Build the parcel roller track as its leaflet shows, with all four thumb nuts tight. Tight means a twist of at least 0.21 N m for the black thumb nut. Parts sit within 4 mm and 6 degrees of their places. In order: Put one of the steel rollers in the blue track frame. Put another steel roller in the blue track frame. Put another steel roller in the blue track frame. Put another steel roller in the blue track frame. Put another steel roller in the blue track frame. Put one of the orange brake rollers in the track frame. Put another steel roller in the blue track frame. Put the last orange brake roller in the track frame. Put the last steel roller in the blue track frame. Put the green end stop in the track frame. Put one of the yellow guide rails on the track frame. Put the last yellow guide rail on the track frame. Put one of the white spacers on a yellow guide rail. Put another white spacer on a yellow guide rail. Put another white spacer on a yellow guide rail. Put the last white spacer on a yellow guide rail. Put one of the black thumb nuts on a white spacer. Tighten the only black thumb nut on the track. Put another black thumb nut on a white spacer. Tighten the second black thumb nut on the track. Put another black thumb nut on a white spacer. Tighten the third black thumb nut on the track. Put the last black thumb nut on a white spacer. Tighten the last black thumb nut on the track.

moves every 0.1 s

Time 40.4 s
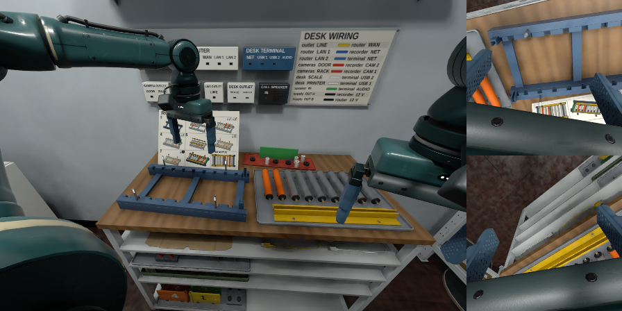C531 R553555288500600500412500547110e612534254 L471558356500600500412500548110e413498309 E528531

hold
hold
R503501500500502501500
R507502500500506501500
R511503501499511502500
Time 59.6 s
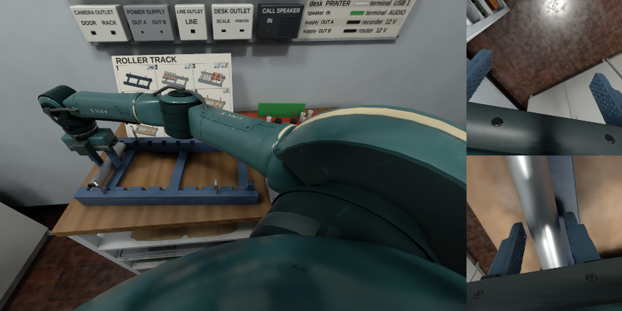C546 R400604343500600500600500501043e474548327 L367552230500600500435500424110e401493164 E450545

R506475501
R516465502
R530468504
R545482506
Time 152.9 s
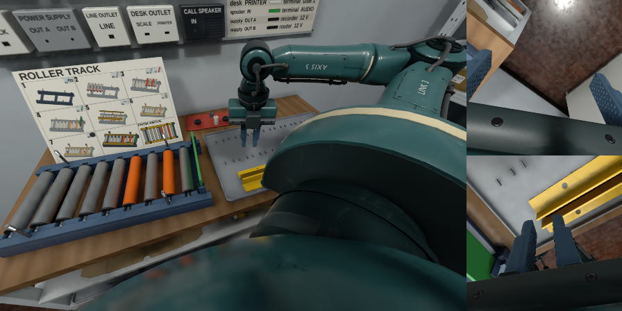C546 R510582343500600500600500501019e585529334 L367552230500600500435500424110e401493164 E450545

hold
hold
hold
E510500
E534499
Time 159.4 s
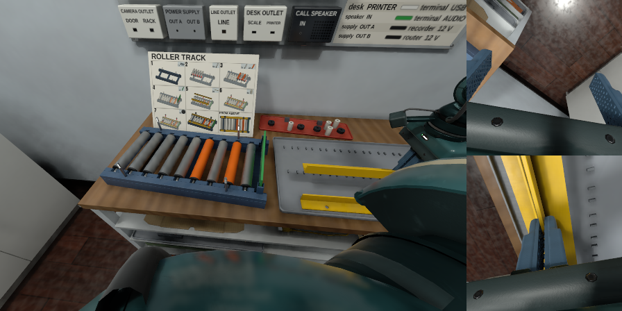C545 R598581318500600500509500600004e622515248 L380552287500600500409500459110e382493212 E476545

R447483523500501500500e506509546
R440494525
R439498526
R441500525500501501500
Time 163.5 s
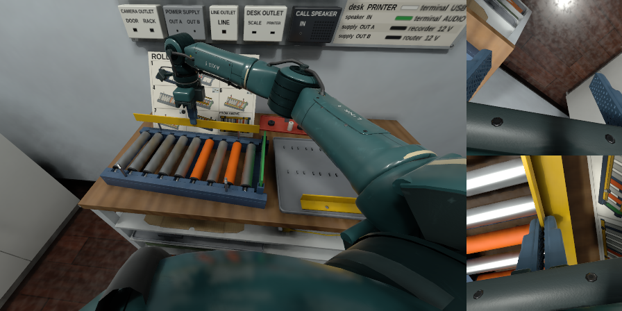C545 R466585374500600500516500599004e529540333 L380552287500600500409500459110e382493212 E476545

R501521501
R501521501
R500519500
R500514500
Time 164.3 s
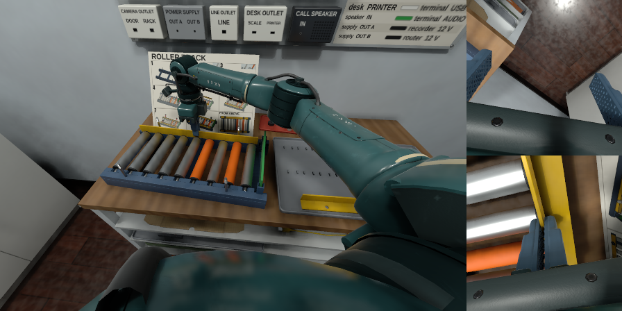C545 R466597375500600500516500599004e529545333 L380552287500600500409500459110e382493212 E476545

hold
hold
hold
R500495500
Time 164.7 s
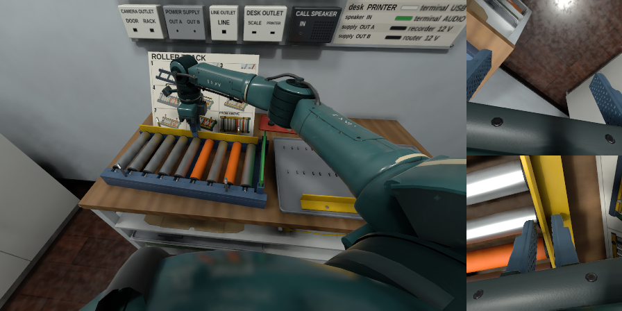C545 R466597375500600500517500598018e529545333 L380552287500600500409500459110e382493212 E476545

R500487500
R501475499
R502463499
R513463494500499500538
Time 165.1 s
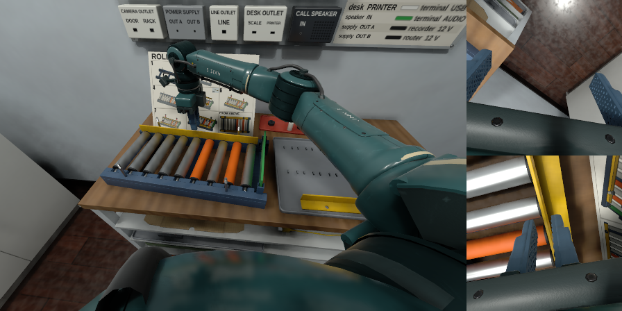C545 R466586374500600500517500598018e529540333 L380552287500600500409500459110e382493212 E476545

R532477485
R547490480
R554497476500499500500
R556501474
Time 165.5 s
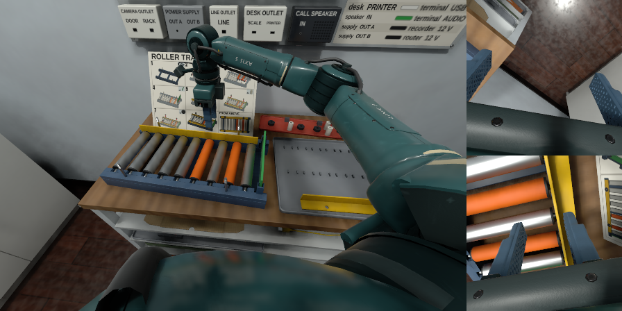C545 R484579366499600501516499599047e552540336 L380552287500600500409500459110e382493212 E476545

R556502474499499499500
R557502474
R557502473498499500500
R557502474
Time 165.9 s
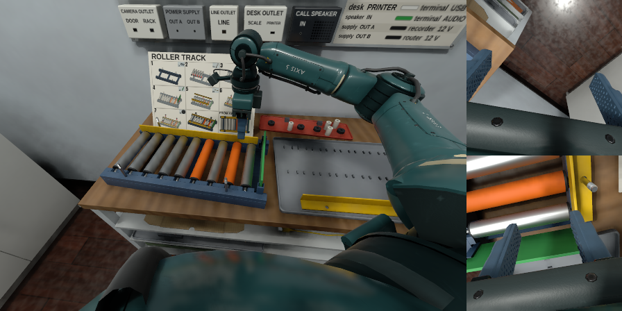C545 R509580355499600501514499599056e578542330 L380552287500600500409500459110e382493212 E476545

R557502474499499499500
R557501473499499499500
R557501473499499500500
R556502474499499500500
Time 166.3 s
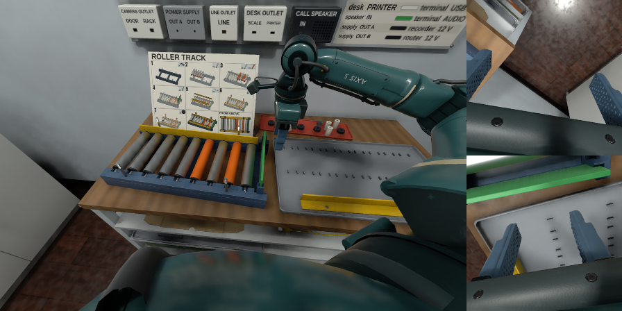C545 R533580344499600501513499599056e602541315 L380552287500600500409500459110e382493212 E476545

R557502474499499499500
R556502474499499499500
R556502474
R556502474499499500500
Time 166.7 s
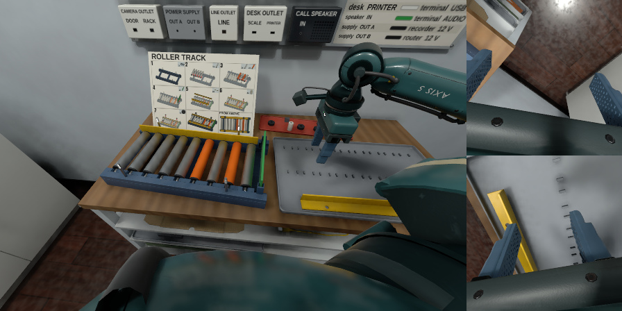C545 R558581333500600501512499599056e620537290 L380552287500600500409500459110e382493212 E476545

R556501475499498500500e521492433
R556501475
R556501474
R553501475500499499500
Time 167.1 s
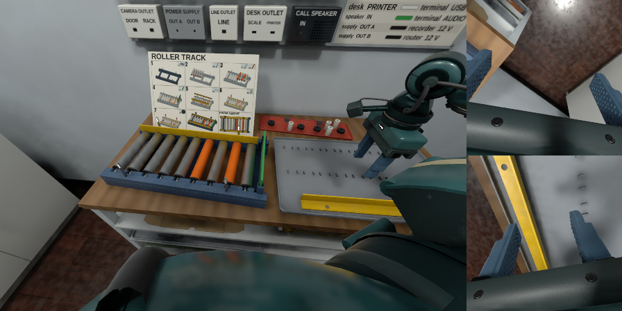C545 R583581321499600500510500600056e626533260 L380552287500600500409500459110e382493212 E476545

R547501478
R539501482e495501463
R528500487
R517500493500499500500
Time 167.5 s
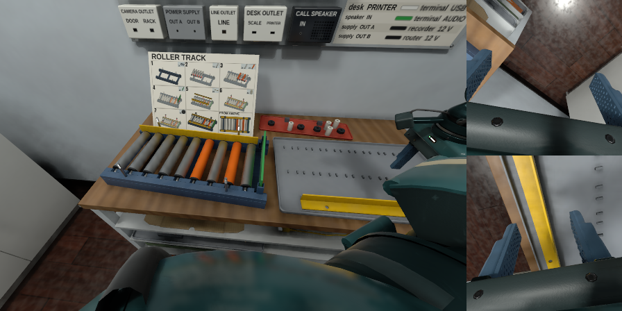C545 R600582313500600500509500600056e625532242 L380552287500600500409500459110e382493212 E476545

R507500497
R502500499
hold
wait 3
R500500501
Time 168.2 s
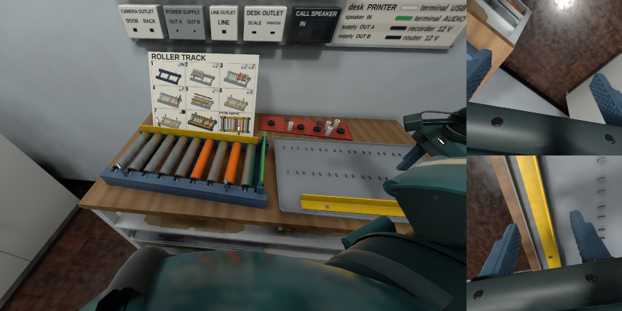C545 R602582312500600500508500600056e624532240 L380552287500600500409500459110e382493212 E476545

hold
hold
hold
R500508500500500500464
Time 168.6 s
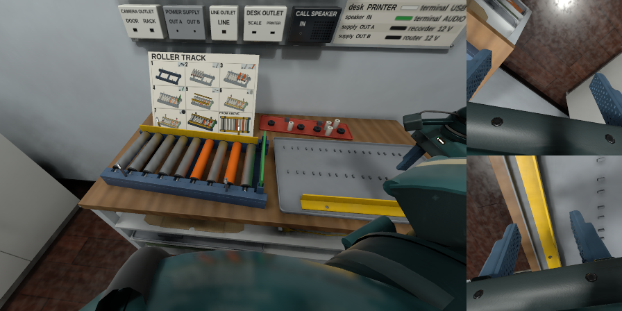C545 R602582313500600500508500600055e624532241 L380552287500600500409500459110e382493212 E476545

R500517500
R500527500
R500533500
R500533499e500504504
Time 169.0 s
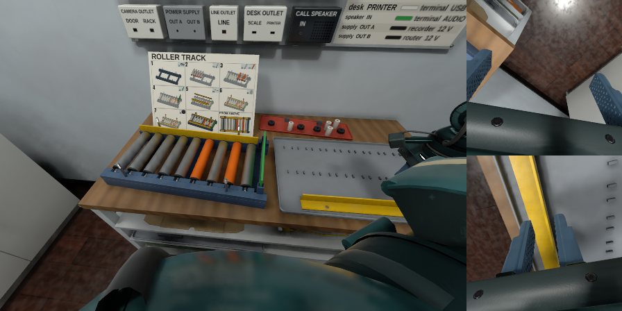C545 R602595313500600500508500600020e624532241 L380552287500600500409500459110e382493212 E476545

R500529500e501505503
R501524500500501500500e501503504
R501521500e501502505
R500517500
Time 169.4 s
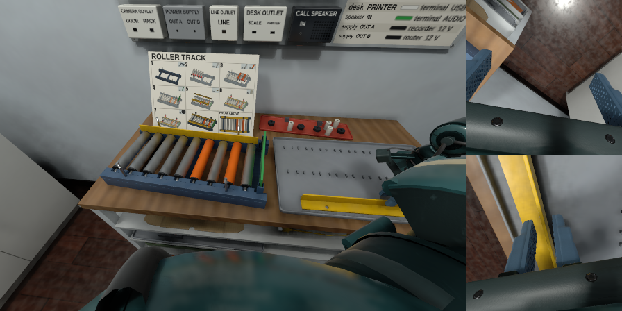C545 R602605313500600500509500600020e625533243 L380552287500600500409500459110e382493212 E476545

R500514499
R500508499
hold
hold
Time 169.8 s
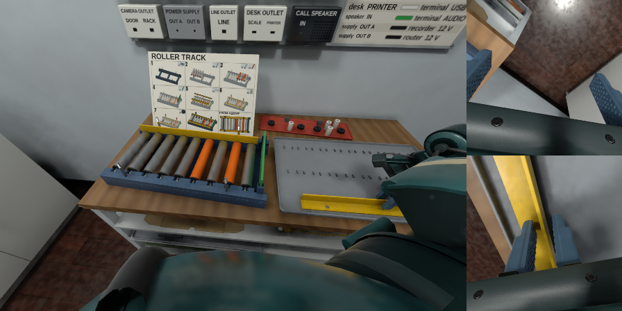C545 R602608312500600500509500600020e625534243 L380552287500600500409500459110e382493212 E476545

R500500500500500500480
hold
hold
hold
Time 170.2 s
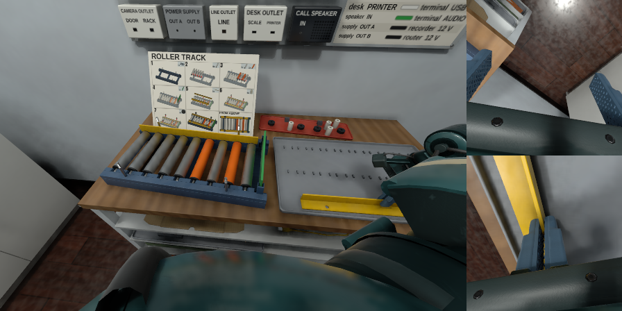C545 R602608312500600500509500600004e625534243 L380552287500600500409500459110e382493212 E476545

hold
hold
R500490500
R500479500
R500464500e498497494
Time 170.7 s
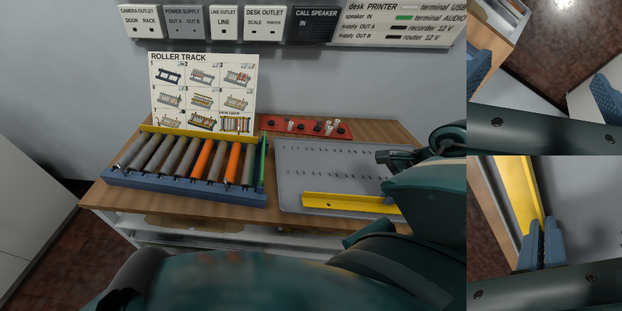C545 R602605312500600500509500600004e625533242 L380552286500600500409500459110e382493212 E476545

R498451501e499499493
R490444503e501499501
R479445506e503497515
R462462512e505497534
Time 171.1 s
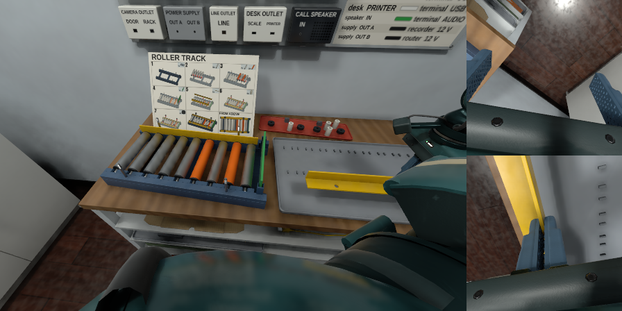C545 R599584313500600500509500600004e625532243 L380553287500600500409500459110e382493212 E476545

R446482516500501500500e506501548
R439494517e502502560
R436499517e497506568
R436500515500501500500
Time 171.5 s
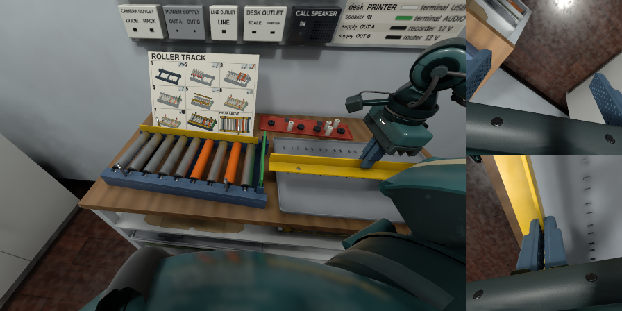C545 R573577321501600500510500599004e626533269 L380552287500600500409500459110e382493212 E476545

R436500513
R436500511
R435500509500500501500
R435500506500501501500
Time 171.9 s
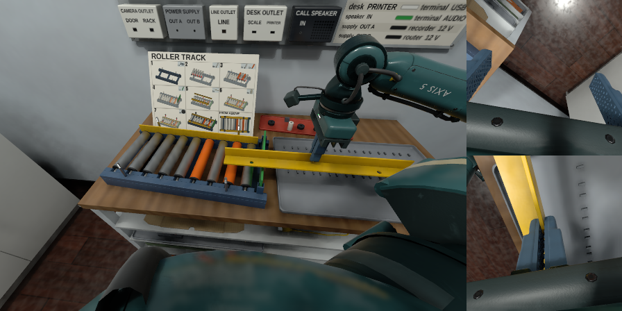C545 R548577325501600500512500599004e613539301 L380552287500600500409500459110e382493212 E476545

R435500504500501501500e447510560
R434500502500501501500e444507552
R434500502e441501544
R435500502e438494536
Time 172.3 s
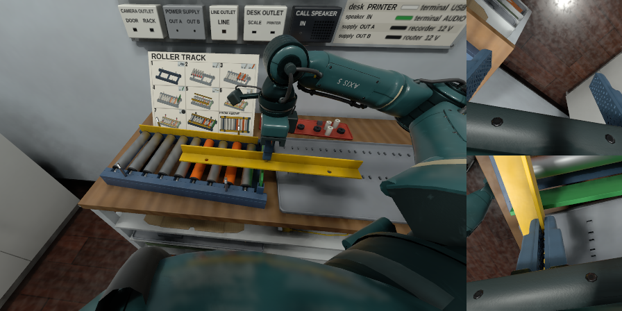C545 R516577327501600500514500599004e588542325 L380552287500600500409500459110e382493212 E476545

R436499502500501501500e440486528
R435499501e440484521 Le500497500
R435500501501501501500e440489515
R435501502e438494509
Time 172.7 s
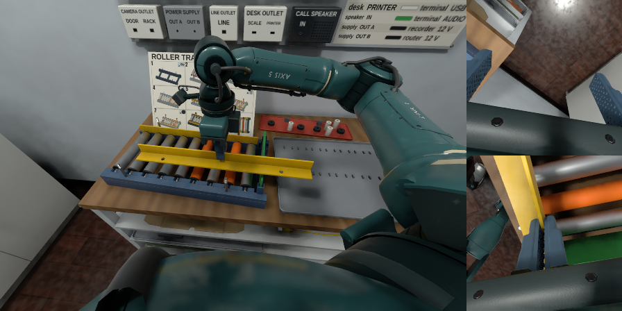C545 R491577327501600500515500599004e561537335 L380552287500600500409500459110e382492212 E476545

R436500503500501501500
R441500503
R450501502
R466505502
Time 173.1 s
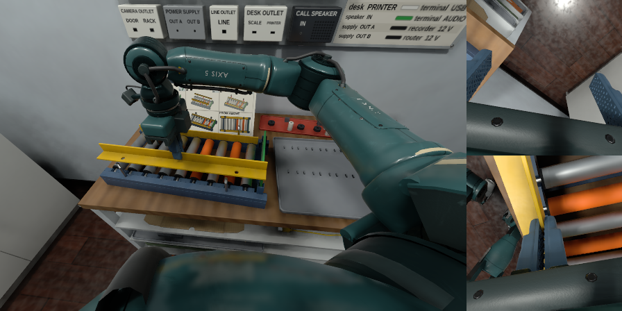C545 R462578328501600499516500599004e536536335 L380552287500600500409500459110e382492212 E476545

R482509502501501501500
R493507502
hold
hold
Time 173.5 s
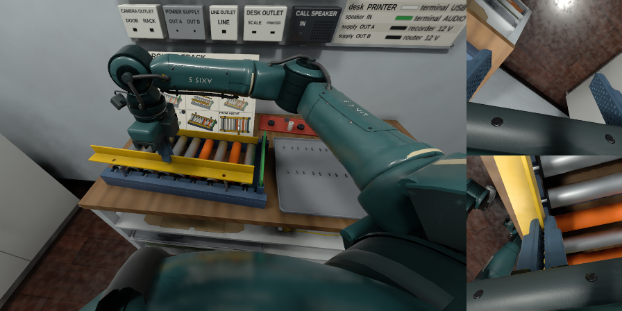C545 R457581328500600500517500598004e531537334 L380552287500600500409500459110e382492212 E476545

hold
hold
R502502500
R503505500500499501500
R502507501
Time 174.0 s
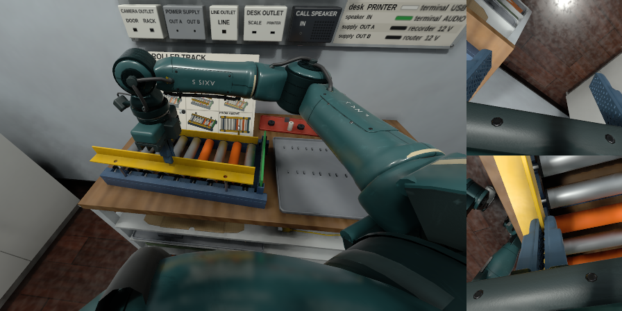C545 R458582328499600500517500599004e532537334 L380552287500600500409500459110e382493212 E476545

R501507501
R500505500
hold
hold
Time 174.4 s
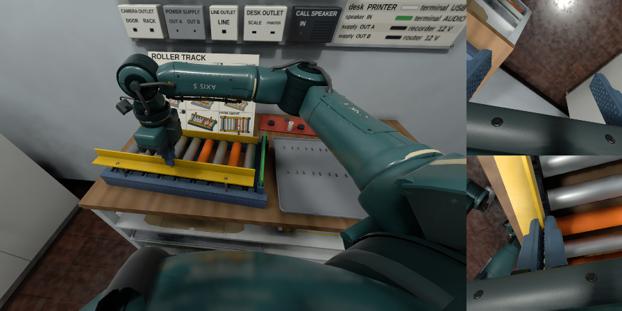C545 R458584328499600500517500599004e533539334 L380552287500600500409500459110e382493212 E476545

R501507500
R501516500
R500521500
R500521500
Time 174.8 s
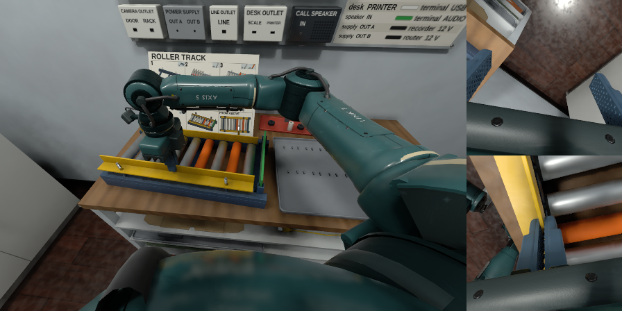C545 R458591328499600500517500599004e533542334 L380552287500600500409500459110e382492212 E476545

R500518500
R500515499
R500507500
hold
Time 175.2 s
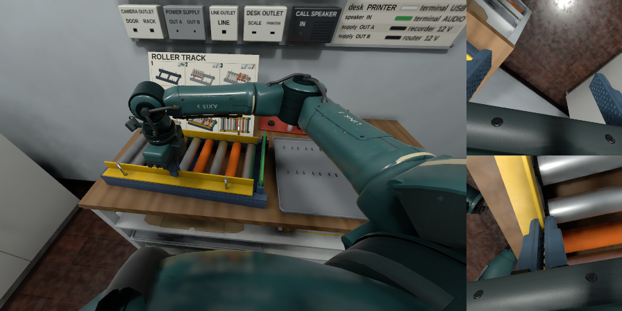C545 R458596328500600501517500599004e533544334 L380552287500600501409500459110e382493212 E476545

R501504500499500500500
hold
R500503499
R500499499
R500495498
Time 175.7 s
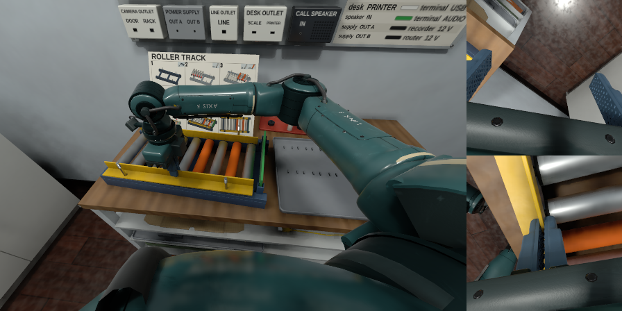C545 R458596328500600500517500599004e533544334 L380552287500600500409500459110e382493212 E476545

hold
R500498499
R500503500
R501506500
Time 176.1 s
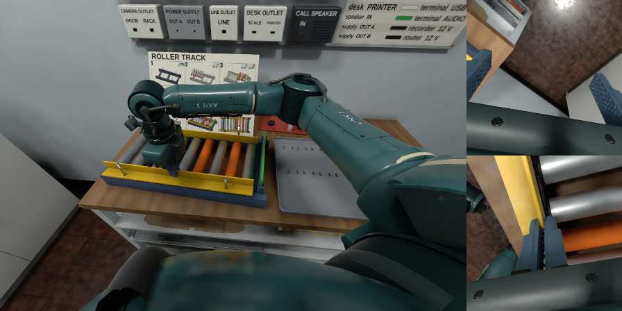C545 R458595328499600500517500599004e533544334 L380552287500600500409500459110e382493212 E476545

R501505500
hold
R501500500500500498500
hold
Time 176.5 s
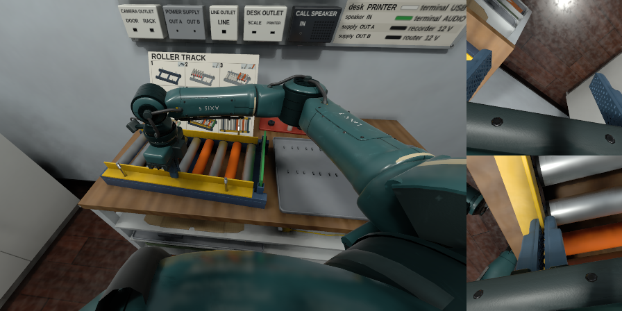C545 R458597328498600500516500599004e534545334 L380552287500600500409500459110e382492212 E476545

R500500500500500499514
hold
hold
hold
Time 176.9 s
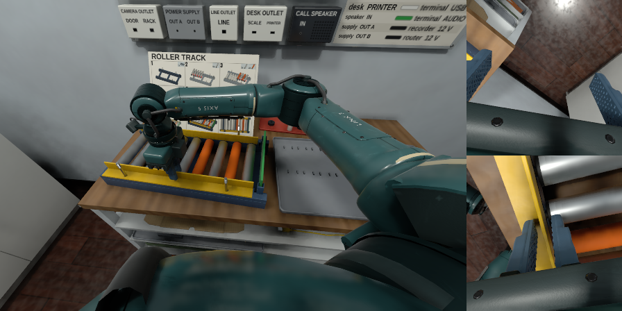C545 R458597328499600500517500599018e534545334 L380552287500600500409500459110e382492212 E476545

R500499500
R500491500500503499500
R501482500500507500513
R505471503500509500500
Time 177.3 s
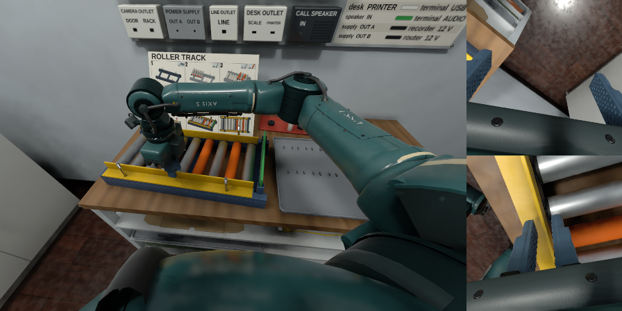C545 R458593328500600500521500598018e533543334 L380552287500600500409500459110e382493212 E476545

R514465507500511499500
R531475515500512499500
R548490523500513500500
R556499526500514500500
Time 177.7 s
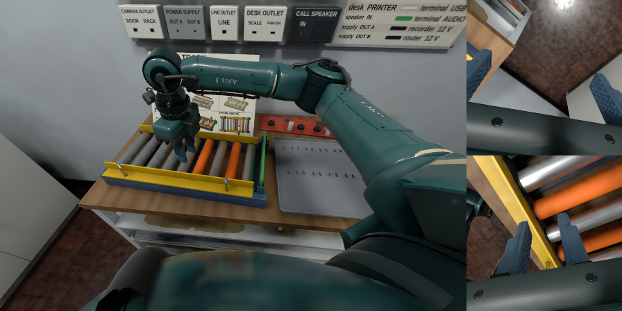C545 R471582334500600501538499592031e546538336 L380552287500600500409500459110e382493212 E476545

R557501526500514500500
R556500526499515500500
R556500527499516500500
R556500527500517499500
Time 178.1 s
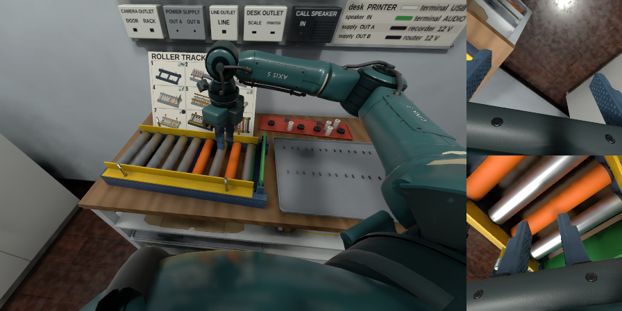C545 R496582346499600500559501581031e570539333 L380552287500600500409500459110e382493212 E476545

R555499526500517499500
R555499527500517499500
R555500527500517499500
R556502527500518500500
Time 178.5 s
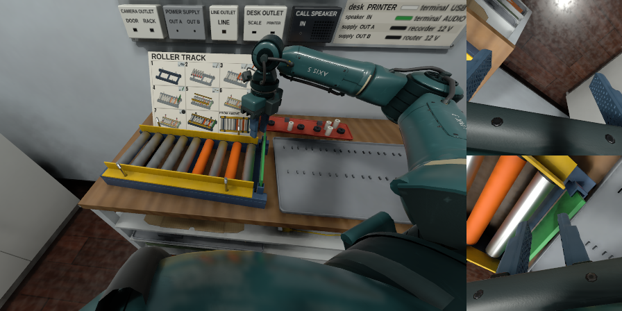C545 R521582358500600500578500563031e588540326 L380552287500600500409500459110e382493212 E476545

R555503527500518500500
R555505526500517499500
R555507526500517499500e521496485
R555510527501517500500e516498486
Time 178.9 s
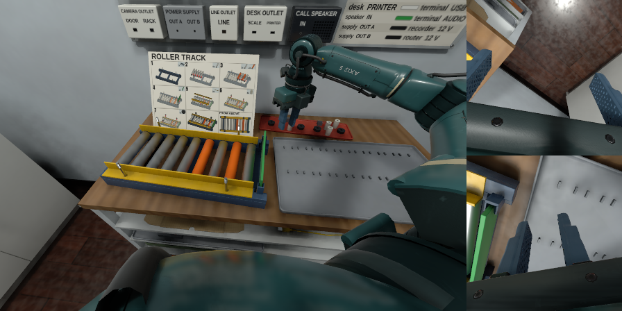C545 R546585370500600499592500540031e599539318 L380552287500600500409500459110e382493212 E476545

R554512527501516500500e513503488
R555513527500515499500e509501492
R555512527500515500500e505501494
R555512526501514500500
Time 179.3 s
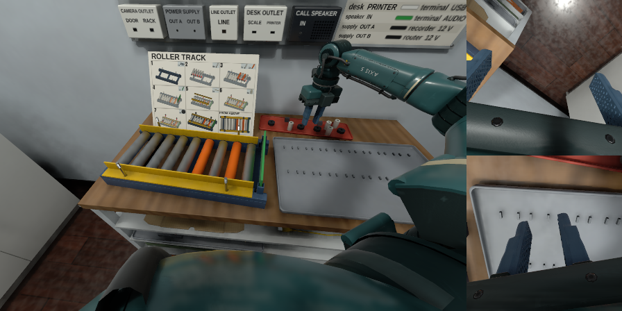C545 R570590381500600499599500517031e603540314 L380552287500600500409500459110e382493212 E476545

R554512525501513499500
R548511523500512499500
R540510521501511500500
R530508516501509500500
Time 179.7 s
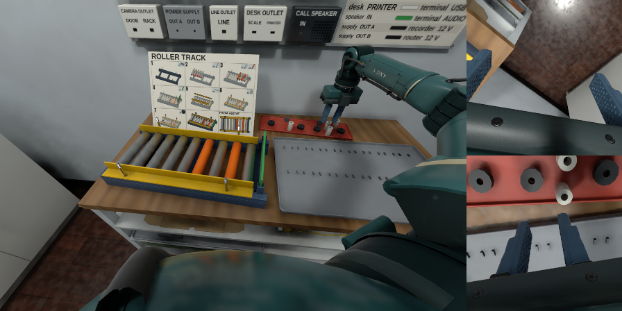C545 R592595391499600500600501498031e600541317 L380552287500600500409500459110e382492212 E476545

R519505510500507499500
R508503505500504499500
hold
hold
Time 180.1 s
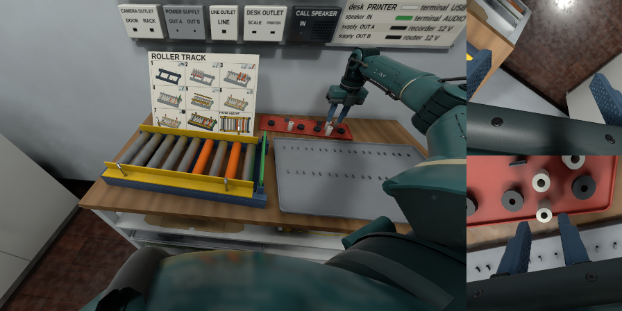C545 R597596394500600500600500491031e598542319 L380552287500600500409500459110e382492212 E476545

hold
R499506500
R500513499
R500519499501501500500
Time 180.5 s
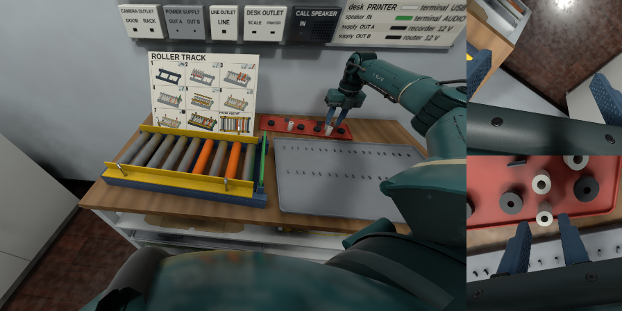C545 R597600394500600500600500491031e598543318 L380552287500600500409500459110e382492212 E476545

R500521499
R500519499500500500500
R500514500
R500507500
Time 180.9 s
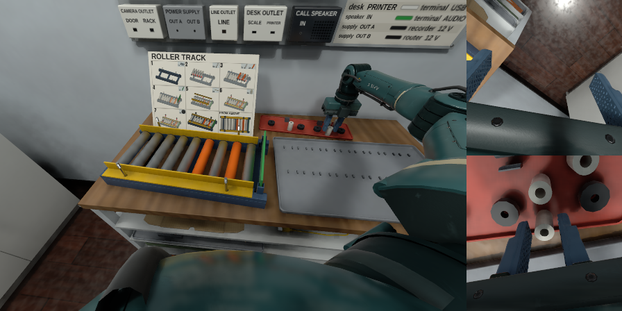C545 R597607393500600500600500490031e598545318 L380552287500600500409500459110e382492212 E476545

hold
R500500500
R500500500500500500478
hold
hold
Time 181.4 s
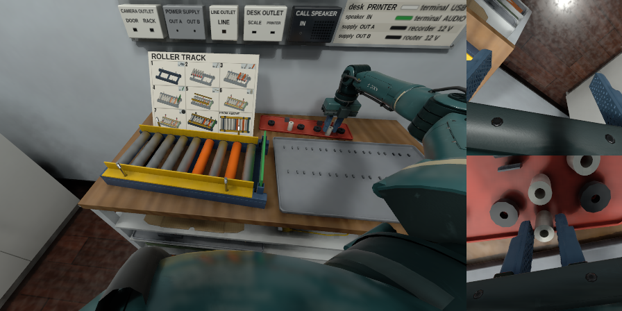C545 R597608393500600500600500490021e598546318 L380552287500600500409500459110e382492212 E476545

hold
hold
hold
R500492500
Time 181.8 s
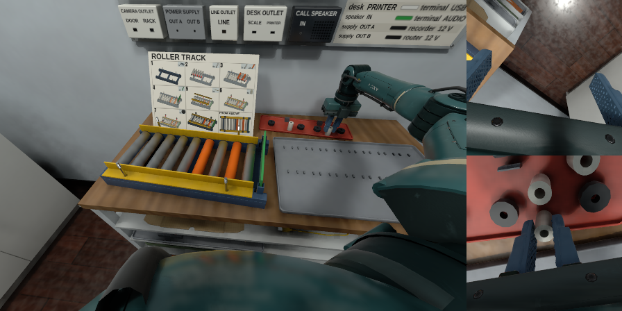C545 R597607393500600500600500490019e598546318 L380552287500600500409500459110e382492212 E476545

R498482499
R492472494
R484467488
R469473478
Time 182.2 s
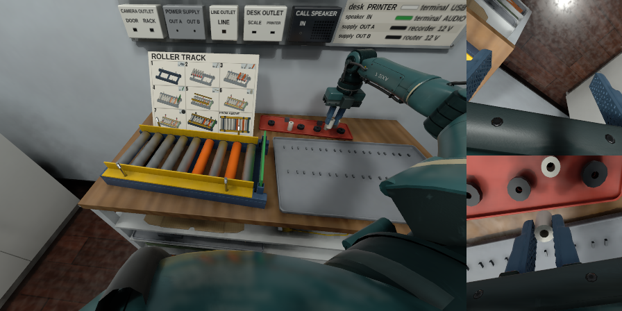C545 R591595390501600501600500490019e601542315 L380552287500600500409500459110e382493212 E476545

R457482468499501500500
R451484463
R451484463499501501500
R451485463499502501500
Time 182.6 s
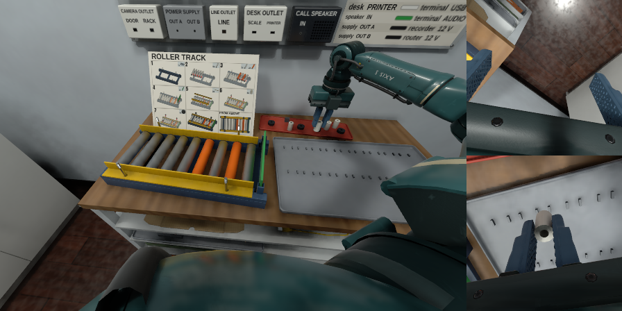C545 R570588374501600501599499489019e608540309 L380552287500600500409500459110e382492212 E476545

R450486464e502495499
R449486464
R449486464499501501500
R449487463
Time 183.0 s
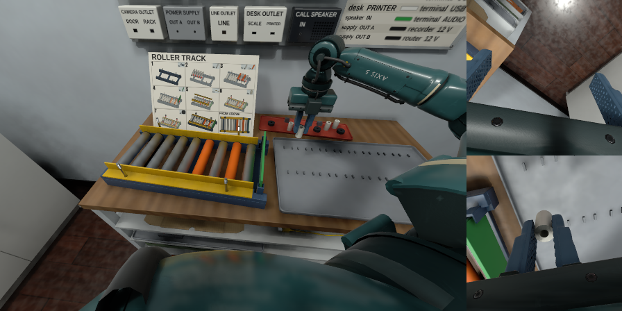C545 R549582358500600501599500487019e607539310 L380553287500600500409500459110e382493212 E476545

R450487463499501500500
R449489462499501500500e480496519 Le501500500
R449492462e476494521
R449494463499501501500
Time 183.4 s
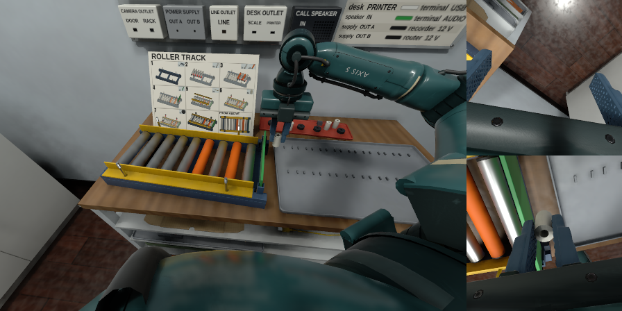C545 R527577341501600501599499486019e598537318 L380552287500600500409500459110e382492212 E476545

R449496464
R449497463500501500500
R450497463500501500500
R456497467499501501500
